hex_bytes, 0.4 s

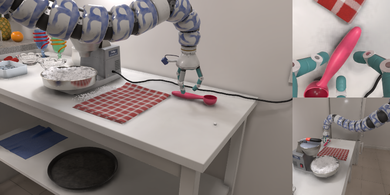R 176 356 1045, 6 99 11, 53 -12 84, 46, tips 0 -31 147, 27 15 147, -27 15 147. Camera 406, 1 36 93, 100 -3 0

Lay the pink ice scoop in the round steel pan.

80580590082B7FC801AD2800800800800800800800800800
